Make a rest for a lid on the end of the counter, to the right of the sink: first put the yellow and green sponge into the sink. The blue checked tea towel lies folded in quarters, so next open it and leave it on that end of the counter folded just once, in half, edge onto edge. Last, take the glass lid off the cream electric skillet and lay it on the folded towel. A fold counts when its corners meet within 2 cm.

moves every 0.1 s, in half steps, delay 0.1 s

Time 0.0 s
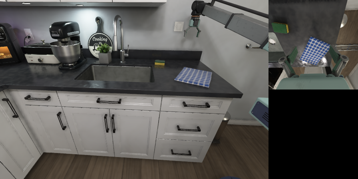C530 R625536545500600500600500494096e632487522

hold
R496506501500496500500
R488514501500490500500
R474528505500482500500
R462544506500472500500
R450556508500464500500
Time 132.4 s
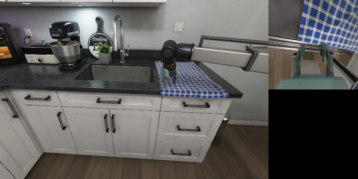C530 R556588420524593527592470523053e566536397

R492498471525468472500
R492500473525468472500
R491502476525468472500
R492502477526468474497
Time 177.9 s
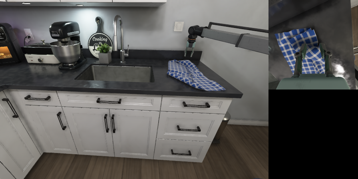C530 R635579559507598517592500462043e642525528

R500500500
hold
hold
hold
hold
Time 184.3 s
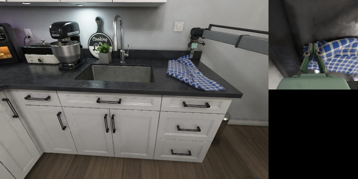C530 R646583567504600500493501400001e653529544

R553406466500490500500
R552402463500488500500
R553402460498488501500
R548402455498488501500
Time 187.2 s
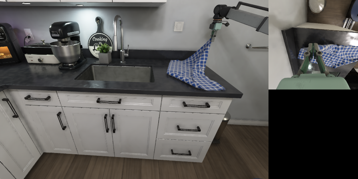C530 R677544550504600500504500400001e682493527

R535610550500514500500
R506614542500508500500
R485616535
R469614530
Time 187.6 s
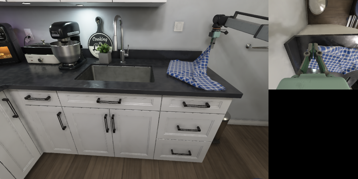C530 R684561558503600500495500400001e688509535

R460612526
R458604520
R457594516
R460584511
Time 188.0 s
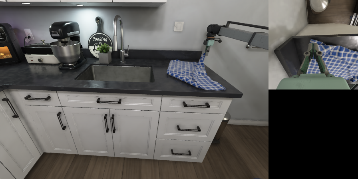C530 R678579563504600500495500400001e683525539

R463574508
R467564507
R473552506500500500516
R482534511
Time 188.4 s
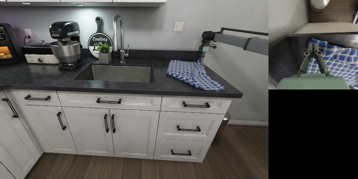C530 R672592565504600500495500400001e678536541

R490518517500500500534
R497504526
R501500525500500500509
R502500520
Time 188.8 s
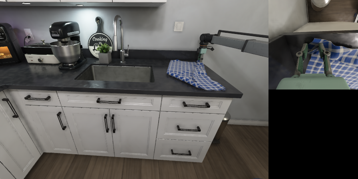C530 R670596567504600500495500400035e675540544

R502498514
R500484508
R501466504
R500440494
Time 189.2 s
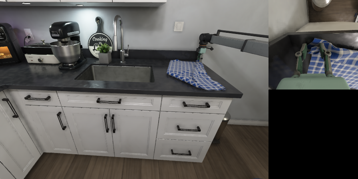C530 R670596570504600499495500400040e675540546

R503420482500498500500
R506416457500488500500
R510422433500476500503
R513436405500464500500
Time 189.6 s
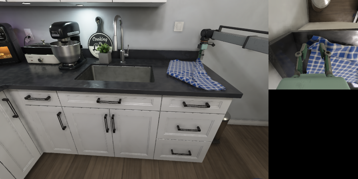C530 R670585568504600500496500400040e676530544

R516448387500458500504
R519456376500456500500
R520460374500456500500
R520460378500458500500
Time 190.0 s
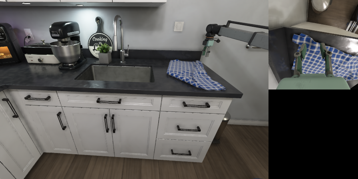C530 R673575551504600501517500401044e678521527

R518462387500460500500
R515470406500466500500
R512478430500474500500
R505488459
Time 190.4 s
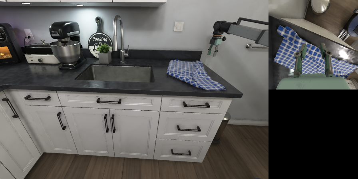C530 R676569532503600502539501408044e682516508

hold
R500498494
hold
hold
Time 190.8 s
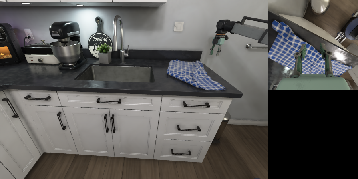C530 R676568527503600502545501411044e683515503

R495502495498494501500
R487504491498486501500
R476506482500474500500
R470506475500464500500
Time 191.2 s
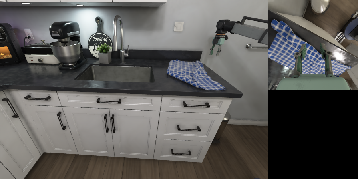C530 R676568527503600502547500412044e682515503

R464508469500456500500
R462508467500452500500
R459510466500450500500
R457510464500450500500
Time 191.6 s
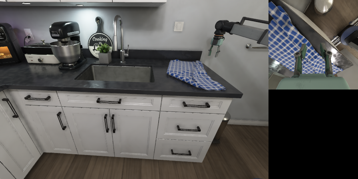C530 R670569522503600502565500424044e678516498

R457510464500450500500
R457510464500450500500
R457508464500450500500
R459508464500450500500
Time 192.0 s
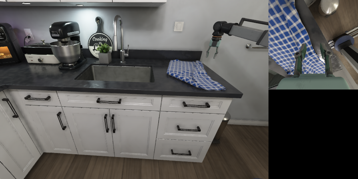C530 R663570517502600503584500446044e672518492

R459508466500450500500
R457510464500448500500
R457510466500448500500
R457510466500450500500
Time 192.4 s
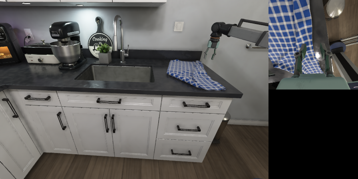C530 R657572511501600504596500472044e667519487

R459508464500450500500
R459508464500450500500
R459508464498450501500
R457510466498450501500
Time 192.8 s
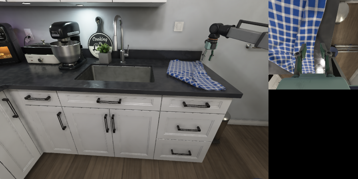C530 R650573505500600504600500500044e662520481

R457510466500450500500
R459510466500450500500
R459508464500450500500
R459508466500450500500
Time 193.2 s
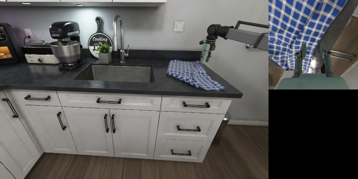C530 R643575500499600504596500528044e656522476

R457510466500450500500
R457510464500450500500
R459510464498450501500
R459510464498450501500
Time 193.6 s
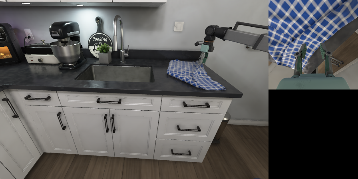C530 R636576494498600503584500554044e651523472

R457510464500450500500
R457510466500450500500
R457508464500450500500
R459508464500450500500
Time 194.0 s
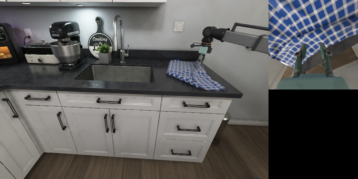C530 R629578488498600502566500575044e645524467

R459508464500450500500
R457508464500448500500
R457508466498448501500
R457510466498450501500
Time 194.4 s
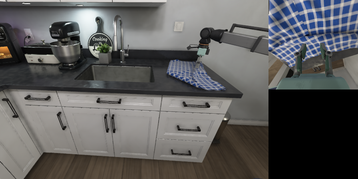C530 R622579482497600502542500591044e639525462

R459510466498452501500
R462508467501454502500
R468506474501462502500
R476506480500470500500
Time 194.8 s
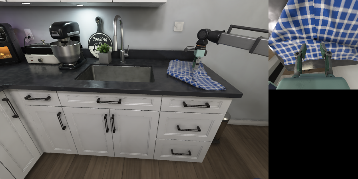C530 R615581477497600500516500599044e634527458

R486504487500482500500
hold
hold
R500500500
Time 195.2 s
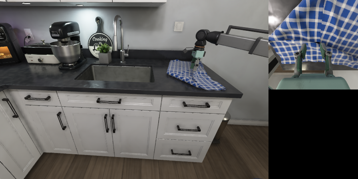C530 R612582474497600500502500600044e631527456

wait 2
R498512501500502500500
R496528499
R492550500500504500500
R489566499500506500500
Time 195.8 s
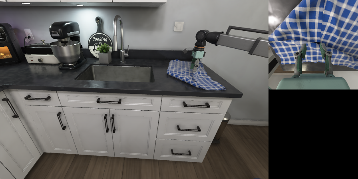C530 R612583474496600500502500600044e631529456

R489566499
R491560498500504500500
R496548499
R498538501
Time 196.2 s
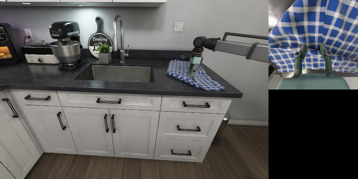C530 R610593474497600500505500600044e630537456

R500524500
R500512500
hold
hold
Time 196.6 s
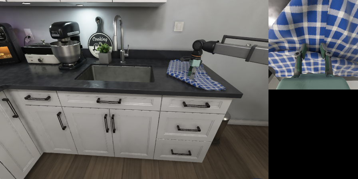C530 R610597474496600500506500600044e629541456

R500508500500500500490
R498508501500500500490
R499508502500500500490
hold
R499508502500500500490
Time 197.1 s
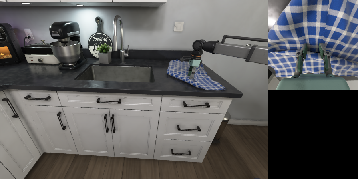C530 R610597474496600500506500600035e629541456

R499508502500500500490
hold
R498510501500500500490
R498510501500500500490
R496510501500500500490
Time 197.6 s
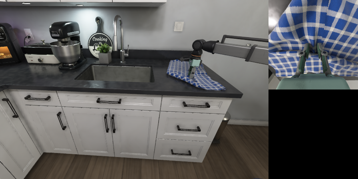C530 R610597474497600500506500600025e629541456

hold
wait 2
R498510501500500500492
hold
hold
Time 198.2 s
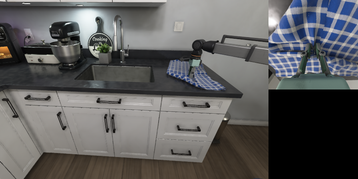C530 R610597474497600500506500600016e629541456

hold
R498510501
hold
R496510501
hold
R497510503
R497500503
R497486503
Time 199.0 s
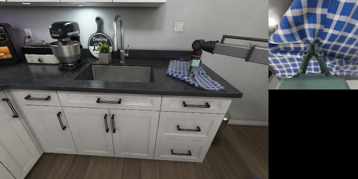C530 R610597475497600500506500600007e628541456

R496468501501498502495
R500450500
R500446500
R500454500
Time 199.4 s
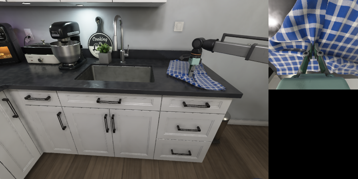C530 R609593475496600501505500600004e628537456

R500470500
hold
hold
hold
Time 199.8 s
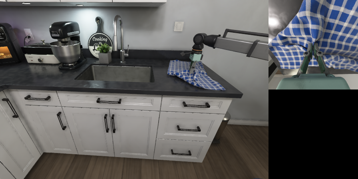C530 R609587475496600501505500600004e629532456

hold
hold
hold
hold
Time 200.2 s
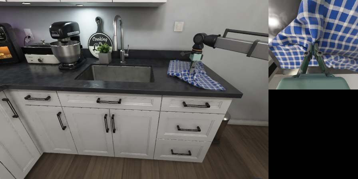C530 R609587475496600501505500600004e629532456

hold
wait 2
R496504487
R492510471
R489520455
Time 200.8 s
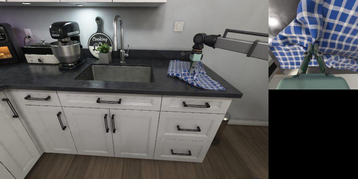C530 R609587474496600501505500600004e629532456

R488528451
R490536457
R492536465498500501516
R494524473
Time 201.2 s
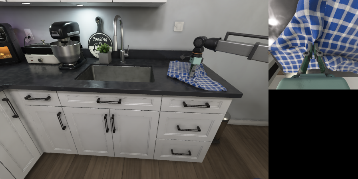C530 R607592467496600501505500600004e627536450

R496512480500500500533
R497504482
R500502485500500500508
R499502488
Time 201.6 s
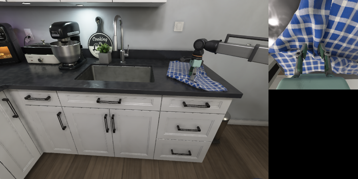C530 R607594463496600501505500600043e627538446

R500500492
R499490496
R499478498
R500464500
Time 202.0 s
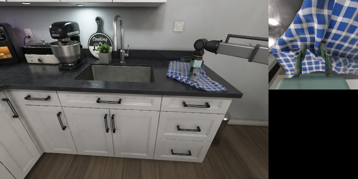C530 R606594462496600500505500600044e627538445

R500454500
R500452500
R500460500
R500474500
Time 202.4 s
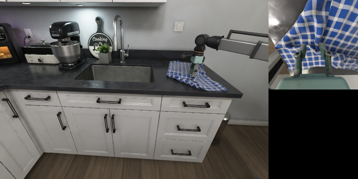C530 R607587462496600500505500600044e627532445

hold
hold
hold
hold
R497504513500500500493
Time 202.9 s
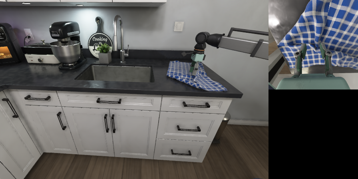C530 R607584462496600500505500600044e627530445

R496508528500500500478
R493516548
R492524558500500500476
R492534552
